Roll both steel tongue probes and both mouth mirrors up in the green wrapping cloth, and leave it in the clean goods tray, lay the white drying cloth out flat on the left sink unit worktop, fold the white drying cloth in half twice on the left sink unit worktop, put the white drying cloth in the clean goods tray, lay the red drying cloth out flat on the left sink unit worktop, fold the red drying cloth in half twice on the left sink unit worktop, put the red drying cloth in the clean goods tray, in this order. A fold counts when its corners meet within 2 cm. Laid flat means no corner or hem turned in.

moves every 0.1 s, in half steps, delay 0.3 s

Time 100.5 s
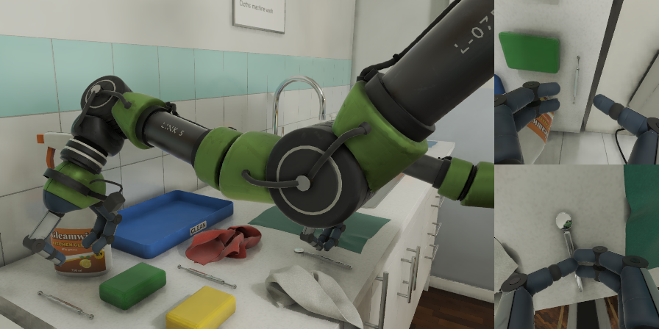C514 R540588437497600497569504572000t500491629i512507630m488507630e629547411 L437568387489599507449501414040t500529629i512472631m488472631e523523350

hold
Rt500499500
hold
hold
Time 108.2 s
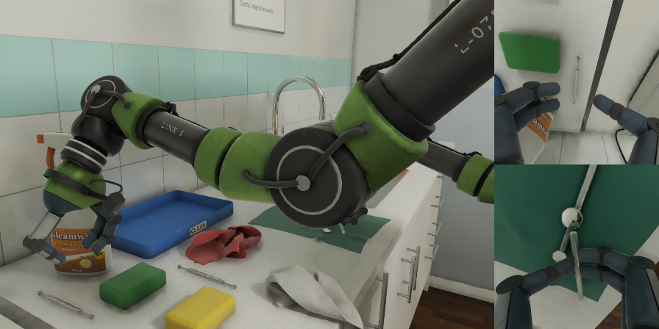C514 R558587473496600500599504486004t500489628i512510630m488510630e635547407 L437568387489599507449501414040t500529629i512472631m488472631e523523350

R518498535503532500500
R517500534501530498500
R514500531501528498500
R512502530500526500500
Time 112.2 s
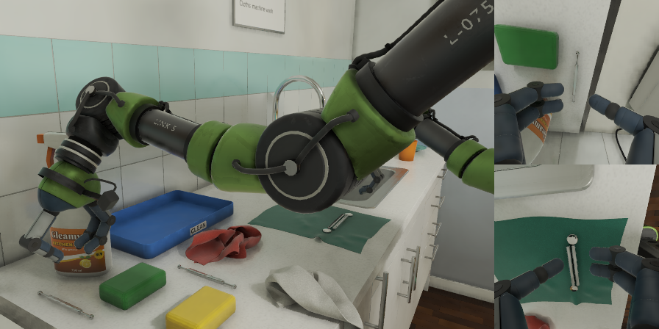C514 R574572499497600502585503447032t500475630i512524631m488524631e630546417 L434568389489599505450498413028t500522628i512477630m488477630e520520353

R577438576 L490500503t500497499i500503499m500503499
R574440574 L490500503497498500500t500500502i500502501m500502501
R566448565500500497500 L493500502497500500500t500499500i500501500m500501500
R552458551 Lt500495498i500504499m500504499
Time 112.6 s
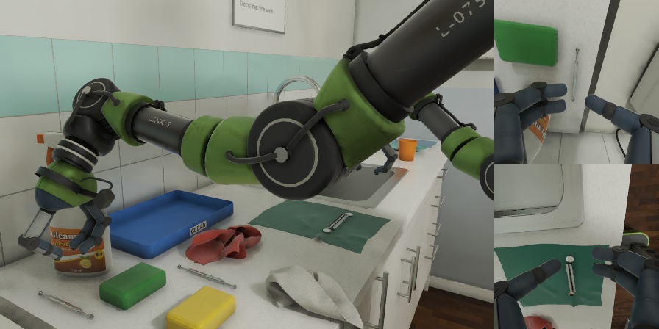C514 R587563511499600500585501447038t500472630i512527631m488527631e628544428 L432568390490600503450497413022t500519628i512481630m488481630e518517354

R532472530500500497500 L498498499t500499500i500501500m500501500
Lt500496499i500503499m500503499
L500498497t500501502i500500501m500500501
Lt500498500i500502500m500502500
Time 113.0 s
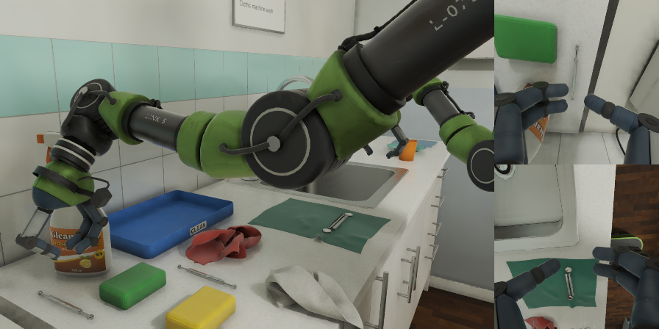C514 R596555520500600500585500447039t500471630i512527631m488527631e628542437 L431569391490600501450496414016t500516627i512483629m488483629e516515355

Lt500502502i500499501m500499501
Lt500502501
Li500499501m500499501
hold
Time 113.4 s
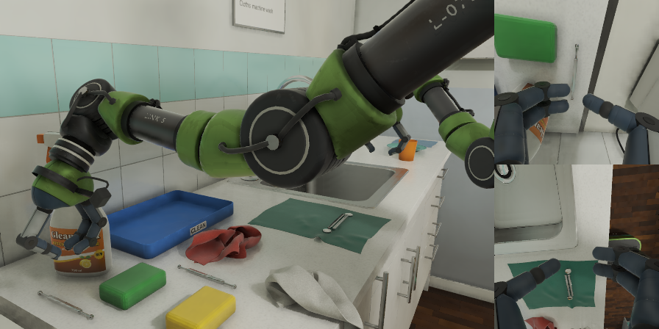C514 R597555521501600500585499447039t500471630i512527631m488527631e628541438 L431569391490600501450496414016t500517629i512484630m488484630e516515355

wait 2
R501502496 L501504496
R501516496e499518502 L501516498e495512503
R500534497e499536502 L501534498e495530503
R500550497e499550502 L501550498e495544503
R501556498e499554502 L501558498e496548502
R501552498e499554502 L502554497e496550502
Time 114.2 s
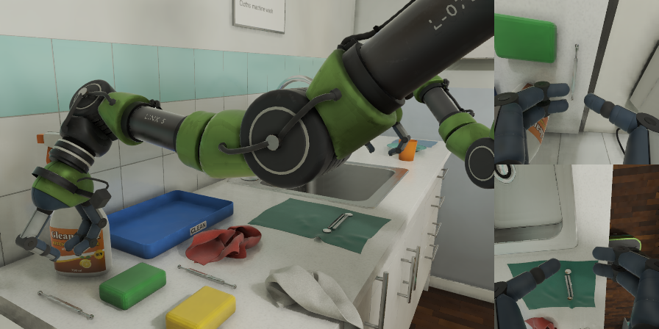C514 R597556521501600500585500447039t500471630i512527631m488527631e628544438 L431570390490600501450496414018t500518629i512483631m488483631e516517355

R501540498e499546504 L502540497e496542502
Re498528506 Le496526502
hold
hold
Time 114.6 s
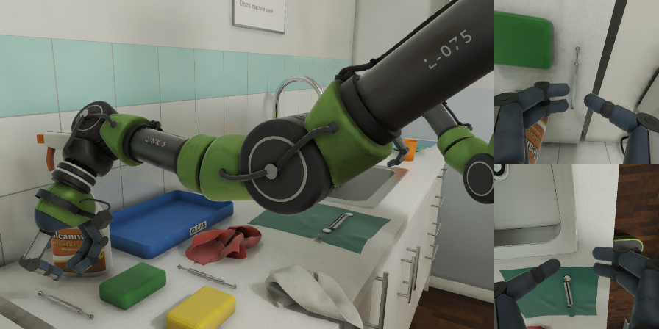C514 R596565521501600500585499447039t500471630i512527631m488527631e628552438 L431579391490600501450496414018t500518629i512483631m488483631e516525355

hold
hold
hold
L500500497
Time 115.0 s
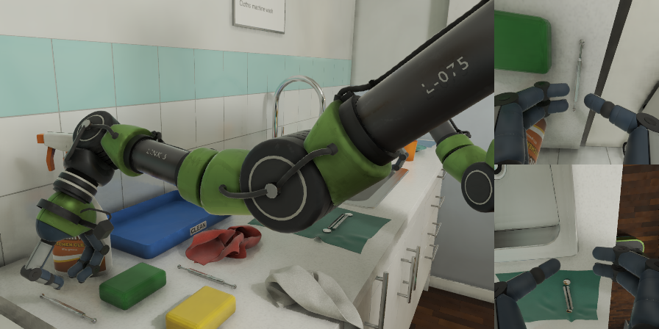C514 R596567521501600500585499447039t500471630i512527631m488527631e628554438 L431581391490600501450496414018t500518629i512483631m488483631e516527355

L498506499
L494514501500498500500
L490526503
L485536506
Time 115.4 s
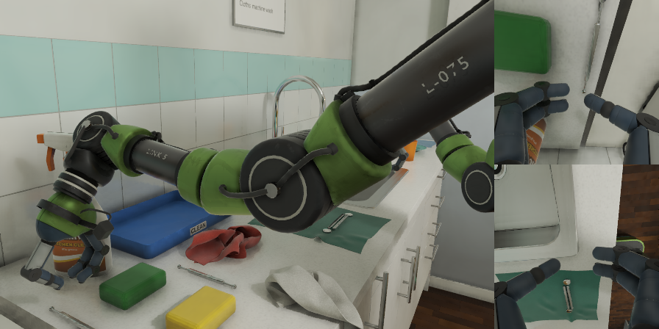C514 R596567521501600500585499447039t500471630i512527631m488527631e628554438 L431581391490600501450496414018t500518629i512483631m488483631e516527356

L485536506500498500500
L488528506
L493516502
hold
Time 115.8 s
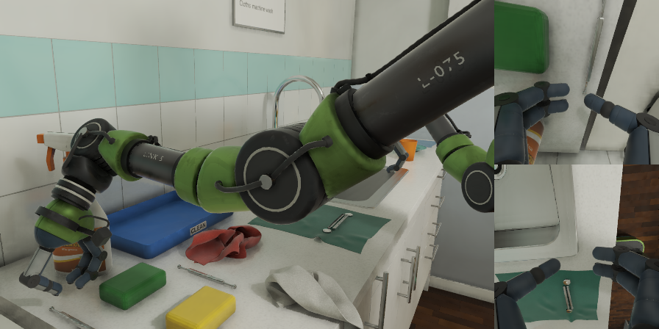C514 R596567521501600500585499447039t500471630i512527631m488527631e628554438 L429586392491600501451496413018t500518629i512483631m488483631e513523357

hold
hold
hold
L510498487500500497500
